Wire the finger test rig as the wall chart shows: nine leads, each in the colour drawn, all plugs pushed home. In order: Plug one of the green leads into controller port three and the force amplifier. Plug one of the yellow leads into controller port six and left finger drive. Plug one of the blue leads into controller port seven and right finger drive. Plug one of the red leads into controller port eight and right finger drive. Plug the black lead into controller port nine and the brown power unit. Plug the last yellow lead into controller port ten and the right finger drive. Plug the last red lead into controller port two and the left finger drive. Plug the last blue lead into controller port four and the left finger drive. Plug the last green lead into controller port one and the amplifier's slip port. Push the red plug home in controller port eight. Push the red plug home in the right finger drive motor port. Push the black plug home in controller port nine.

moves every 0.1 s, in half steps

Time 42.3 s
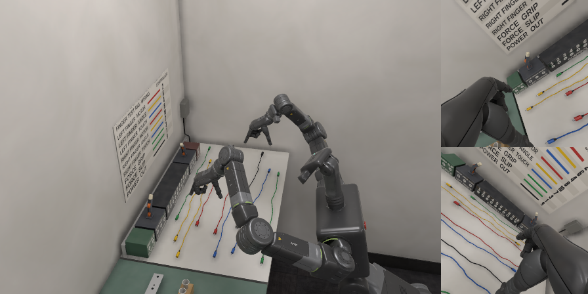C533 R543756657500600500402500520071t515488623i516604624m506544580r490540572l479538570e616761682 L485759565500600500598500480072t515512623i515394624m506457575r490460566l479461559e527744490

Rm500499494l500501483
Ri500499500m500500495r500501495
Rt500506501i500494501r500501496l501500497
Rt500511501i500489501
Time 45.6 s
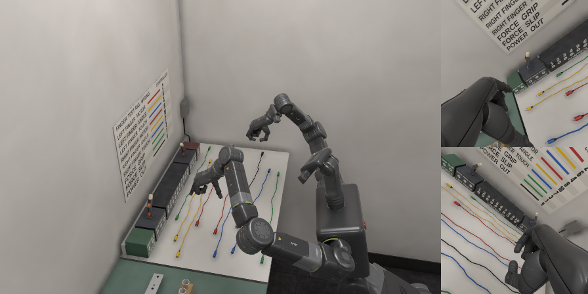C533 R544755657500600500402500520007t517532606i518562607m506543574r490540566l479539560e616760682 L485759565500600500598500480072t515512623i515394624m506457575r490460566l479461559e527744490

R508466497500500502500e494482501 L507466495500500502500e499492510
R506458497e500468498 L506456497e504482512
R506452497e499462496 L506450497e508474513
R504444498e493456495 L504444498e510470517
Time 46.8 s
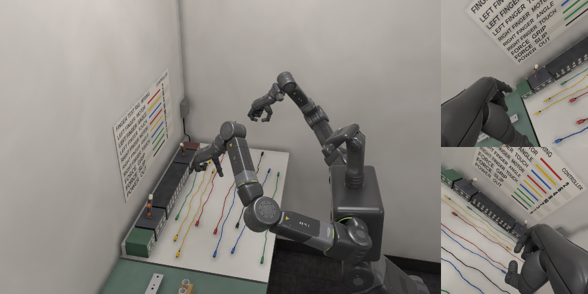C533 R545729656499600500402499520007t517532606i518562607m506543574r490540566l479539560e615737680 L486732565499600500598501480072t515512623i515394624m506457575r490460566l479461559e532725496

R500458498500500500500e503460496 L499460496e509464509
R500458498e501460496 L500458498e509464509
R499456496e501458496 L500456498e509462511
R501456496500500500500e501458496 L502456498e509462509
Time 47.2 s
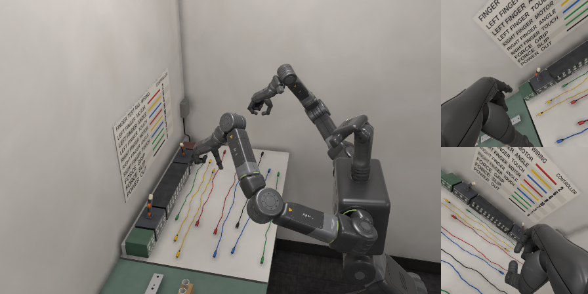C533 R544720657499600500402499520007t517532606i518562607m506543574r490540566l479539560e615728679 L485724565499600500598501480072t515512623i515394624m506457575r490460566l479461559e534718498

R502458498e501460496 L501460496e507466509
R500460498e500464498 L501462496500500498500e507468509
R500458498500500500500e502460498 L500460498e507464509
R499452496e499454496 L500452498e507458511
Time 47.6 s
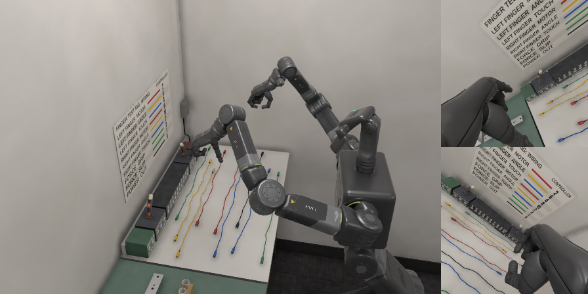C533 R544712657499600500402499520007t517532606i518562607m506543574r490540566l479539560e616720678 L485716565500600500598500480072t515512623i515394624m506457575r490460566l479461559e536711499

R499450496e499454496 L500452498e507460509
R499452496e498456496 L501452496e505462509
R500450498e498456496 L499454496e505462511
R502458498e498462498 L500460498e504468512
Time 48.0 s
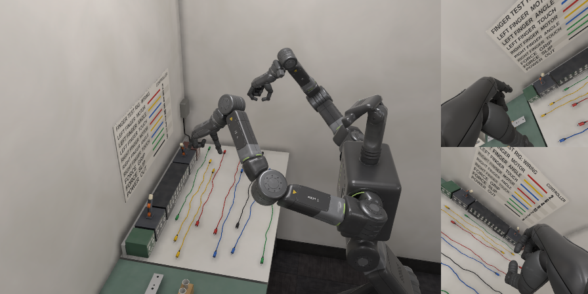C533 R544703657499600500402499520007t517532606i518562607m506543574r490540566l479539560e615711677 L485707565500600500598500480072t515512623i515394624m506457575r490460566l479461559e537703501

R502462498e498466500 L500464498e501472510
R502468498e502468502 L502468498e499476506
R502476498500500498500 L502476498e499486508
R501486496 L502488498e499500510
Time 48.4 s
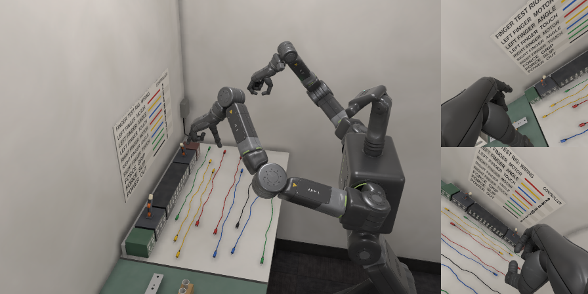C533 R544697657500600500402500520007t517532606i518562607m506543574r490540566l479539560e615705677 L484701565500600500598500480072t515512623i515394624m506457575r490460566l479461559e537698502

R501494496
hold
L503496496
hold
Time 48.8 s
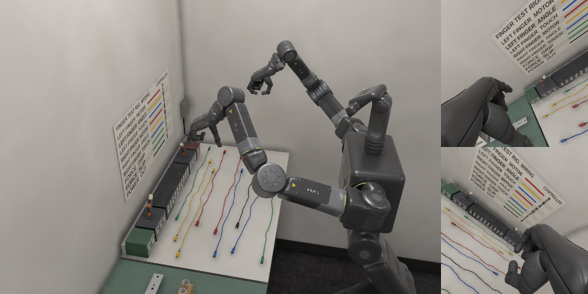C533 R543697657500600500402500520007t517532606i518562607m506543574r490540566l479539560e615704677 L484701565500600500598500480072t515512623i515394624m506457575r490460566l479461559e537699503

hold
B501499500
B506495498
B514488494
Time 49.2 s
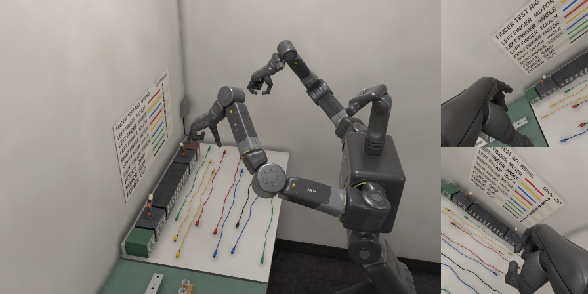C533 R544696657500600500402500520007t517532606i518562607m506543574r490540566l479539560e614704678 L484700565500600500598500480072t515512623i515394624m506457575r490460566l479461559e536699504

B524480490
R493504509500500500500 B533473487
R491504511 B540466485
B545462483
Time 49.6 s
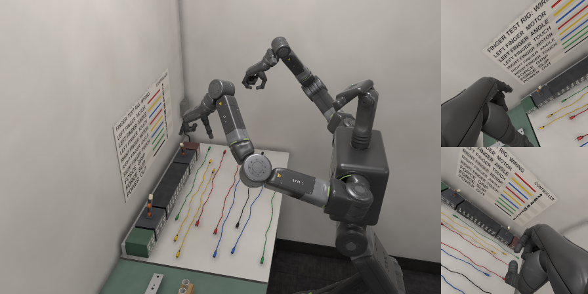C533 R537696673500600500403500524007t517532606i518562607m506543574r490540566l479539560e609704692 L475700583499600500597501476072t515512623i515394624m506457575r490460566l479461559e525699520

B549458481
B550457480
B551455479
B550457480
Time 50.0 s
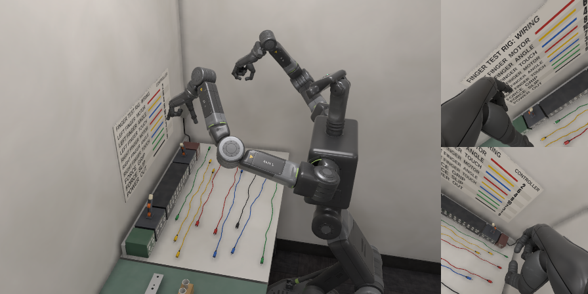C533 R527697701500600500404500529007t517532606i518562607m506543574r490540566l479539560e601704715 L460701615500600500596500471072t515512623i515394624m506457575r490460566l479461559e507699549

B547460482
R503496494 B541465484
B536470486
B528476489
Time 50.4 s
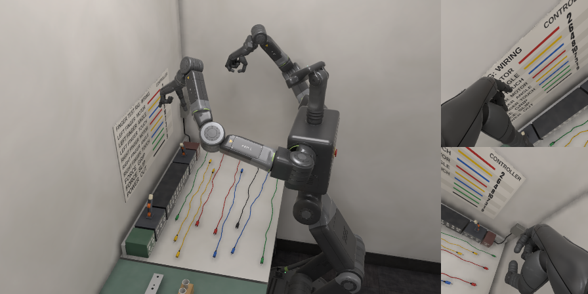C533 R521697725500600500406500534007t517532606i518562607m506543574r490540566l479539560e595704735 L449701643500600499594500466072t515512623i515394624m506457575r490460566l479461559e492699573

B519484492
B510491496
hold
hold
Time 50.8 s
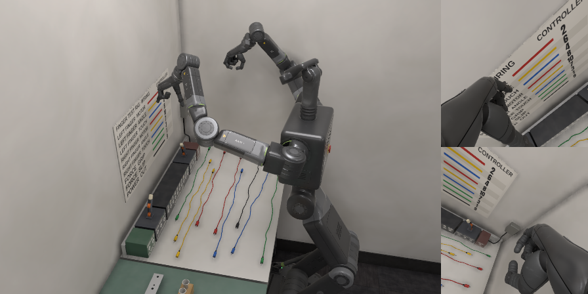C533 R519697732500600500406500535007t517532606i518562607m506543574r490540566l479539560e593704741 L446700651500600500594500465072t515512623i515394624m506457575r490460566l479461559e488699580

hold
hold
hold
hold
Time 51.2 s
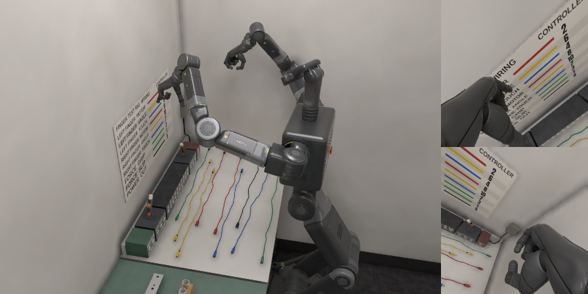C533 R519697731500600500406500535007t517532606i518562607m506543574r490540566l479539560e593704741 L447700650500600500594500465072t515512623i515394624m506457575r490460566l479461559e489699581

hold
hold
hold
hold
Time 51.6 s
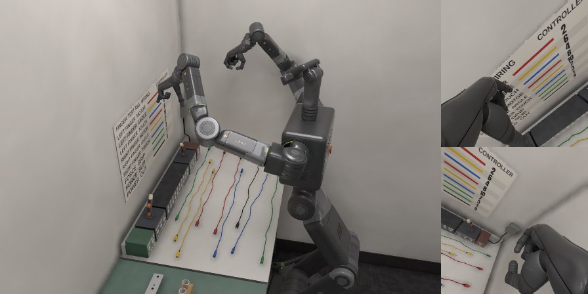C533 R519697731500600500406500535007t517532606i518562607m506543574r490540566l479539560e593704741 L447700650500600500594500465072t515512623i515394624m506457575r490460566l479461559e489699581

hold
L500500498
L498508498498500500500
L493522495496500502500
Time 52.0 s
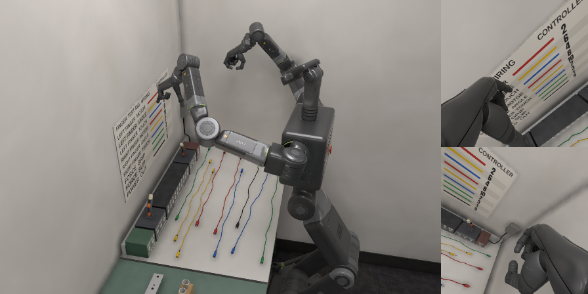C533 R519697732500600500406500535007t517532606i518562607m506543574r490540566l479539560e593704741 L446701650500600499594500465072t515512623i515394624m506457575r490460566l479461559e488699581

L489540493494500503500e493532505
L485556492490498503500e493548507
L483574494488500504500e493562507
L481588492487500506500e491570507
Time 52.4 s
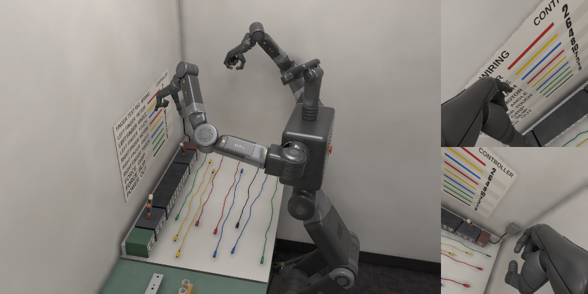C533 R519697731500600500406500535007t517532606i518562607m506543574r490540566l479539560e593704741 L443712649497600493594500465072t515512623i515394624m506457575r490460566l479461559e487708581

L482602488485500506500e494584501
L486610484483500508500e496588502
L489620479481500508500e502598500
L495628476479498509500e510606501
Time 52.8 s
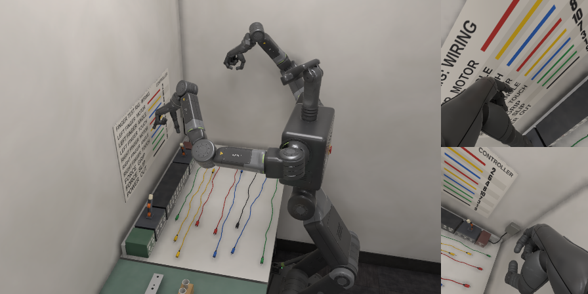C533 R519697732500600500406500535007t517532606i518562607m506543574r490540566l479539560e593704741 L440734647493598482594501465072t515512623i515394624m506457575r490460566l479461559e486726581

L502632471479498509500e520616497
L512632468481500508500e527618492
L519632461481500507500e537620487
L527628456479498509500e544616484
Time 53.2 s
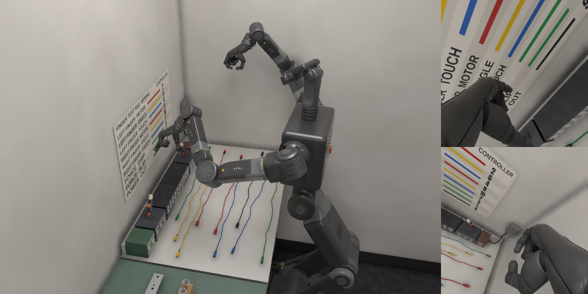C533 R519697732500600500406500535007t517532606i518562607m506543574r490540566l479539560e593704741 L441761640487594468594501466072t515512623i515394624m506457575r490460566l479461559e491749579

L536622453481496508500e552612483
L544614450481496508500e560608478
L549604445483496506500e568600477
L553592443483494506500e571590475
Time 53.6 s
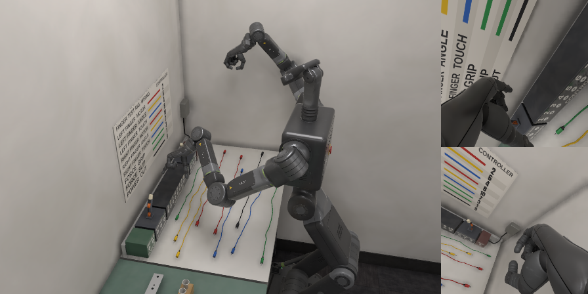C533 R519697732500600500406500535007t517532606i518562607m506543574r490540566l479539560e593704741 L449784630484588456595502468072t515512623i515394624m506457575r490460566l479461559e503771574

L555582443483494506500e573580474
L557574442482494504500e573572474
L555562443484494504500e571562475
L552548447486492504500e568550477
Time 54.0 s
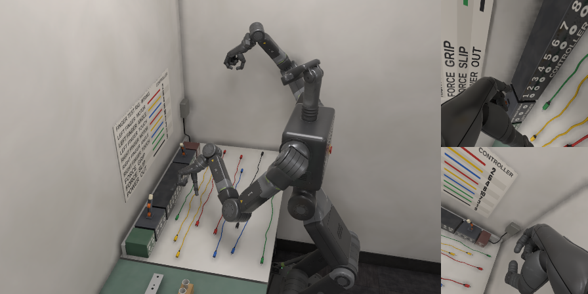C533 R519697732500600500406500535007t517532606i518562607m506543574r490540566l479539560e593704741 L460799619482583446596502472072t515512623i515394624m506457575r490460566l479461559e517786569

L548540449488492504500e562542478
L543532456490494503500e554532481
L536524463490496501500e544524484
L527516472492496501500e533516490
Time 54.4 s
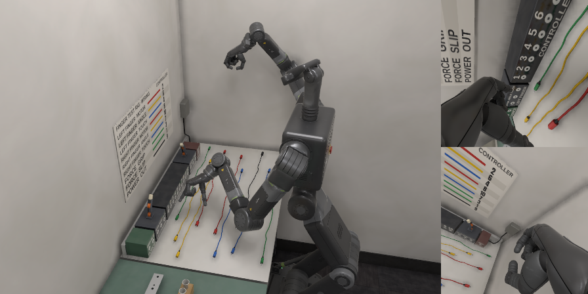C533 R519697731500600500406500535007t517532606i518562607m506543574r490540566l479539560e593704741 L468806610483578440597502475072t515512623i515394624m506457575r490460566l479461559e529793564

L518510482e522510495
L509504489498498500500
L503500494
hold
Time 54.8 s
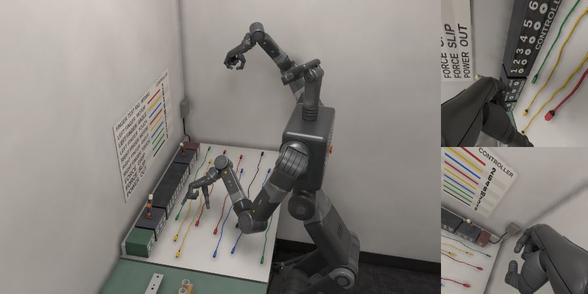C533 R519697731500600500406500535007t517532606i518562607m506543574r490540566l479539560e593704741 L471807607484577438597502477072t515512623i515394624m506457575r490460566l479461559e532795563

hold
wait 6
R497500494498500500500
R490502487492498503500
R481504480487496506500
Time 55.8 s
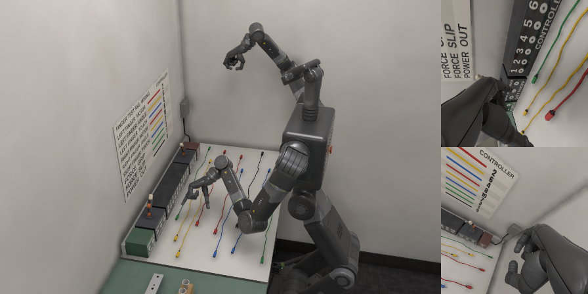C533 R518697730499600497406500534007t517532606i518562607m506543574r490540566l479539560e593705741 L471807607484577438597502477072t515512623i515394624m506457575r490460566l479461559e532795563

R474506473481494508500
R467508464473492511500
R460508457466492514500
R457506449456492516500
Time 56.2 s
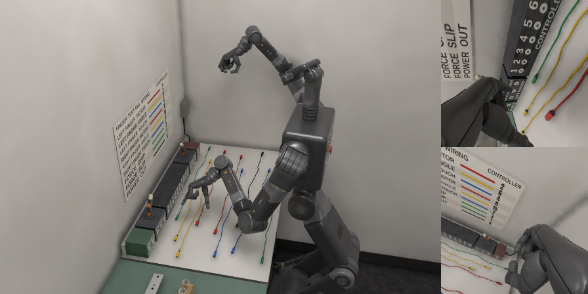C533 R511699722492597477404499529007t517532606i518562607m506543574r490540566l479539560e592707741 L471807607484577438597502477072t515512623i515394624m506457575r490460566l479461559e532795563

R454502443448492517500
R454494439440494518500e498522502
R454484439432496517500e498524502
R454472443421498516500e498530502
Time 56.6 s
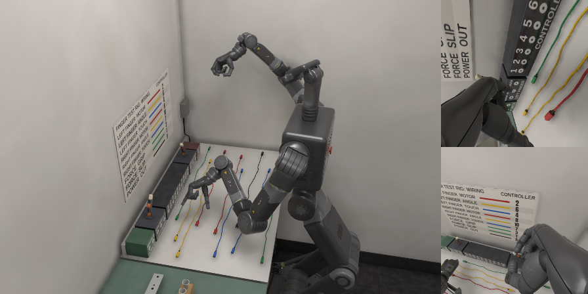C533 R501697709484577438403500526007t517532606i518562607m506543574r490540566l479539560e591712741 L471807607484577438597502477072t515512623i515394624m506457575r490460566l479461559e531795563

R456460453411502515500e499536504 L502496498
R456450469403506514500e502542502
R457440491397510511500e504540501
R458438517390514506500
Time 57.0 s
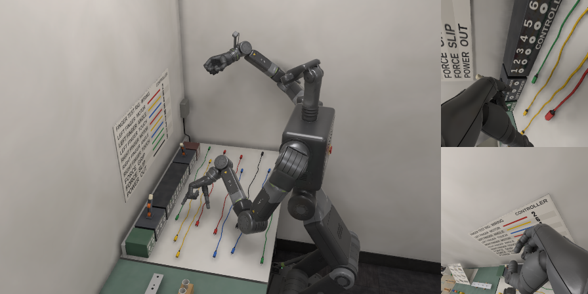C533 R492685704476520405404510527007t517532606i518562607m506543574r490540566l479539560e590720742 L471807607484577438597502477072t515512623i515394624m506457575r490460566l479461559e532795563

R456438538385516501500
R456446548385518497500
R458456550386516494500
R463468555388514494500
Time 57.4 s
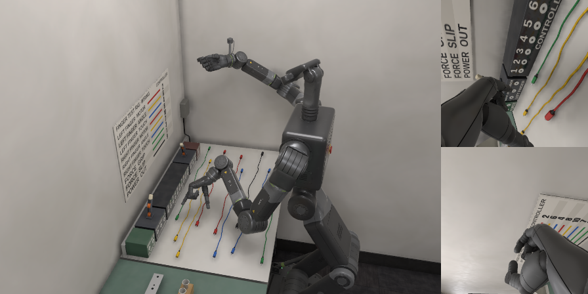C533 R483672714465450421408533520007t517532606i518562607m506543574r490540566l479539560e590728741 L471807607484577438597502477072t515512623i515394624m506457575r490460566l479461559e532795563

R468484569386512492500e497550492
R474504582384510493500e499554490
R477528588382508493500e501552490
R476560582380506491500
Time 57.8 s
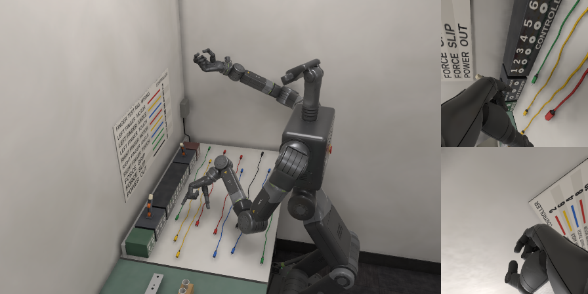C533 R477672731458413473410544498007t517532606i518562607m506543574r490540566l479539560e589738739 L471807607484577438597502477072t515512623i515394624m506457575r490460566l479461559e532795563

R470598564377502487500e498552486
R470628546375498488500e494552483
R474652534376500490500e498552482
R484684530373504488500e501556478
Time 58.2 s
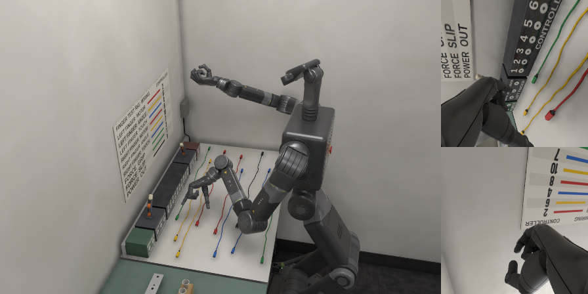C533 R471696745450426546414535462007t517532606i518562607m506543574r490540566l479539560e589748736 L471807607484577438597502477072t515512623i515394624m506457575r490460566l479461559e532795563

R496726533371512482500e509564475
R515756526370520476500e516568470
R538772513374530474500e522568467
R561748504386538476500e526558468
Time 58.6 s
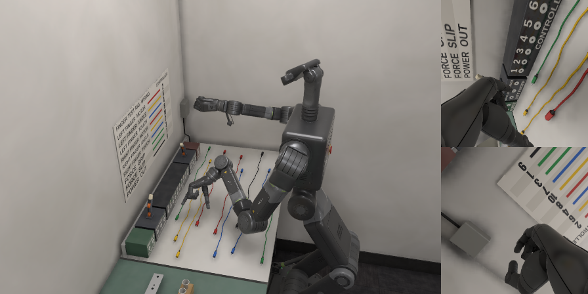C533 R475755753457507590410505456007t517532606i518562607m506543574r490540566l479539560e592761731 L471807607484577438597502477072t515512623i515394624m506457575r490460566l479461559e532795563

R573708507403544482500e529546474
R579658516422548490500e528532480
R575620523439550496500e525522487
R571596521451548496500e521518489
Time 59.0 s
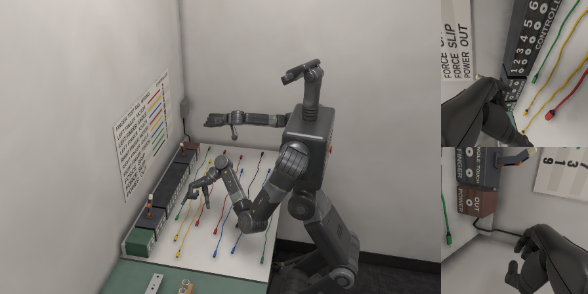C533 R492788756487555582401496487007t517532606i518562607m506543574r490540566l479539560e598768727 L471807607484577438597502477072t515512623i515394624m506457575r490460566l479461559e532795563

R567582516459544497500e519516490
R558566511467538498500e517512492
R551556508474534499500e515510492
R543544505480528499500e511508495
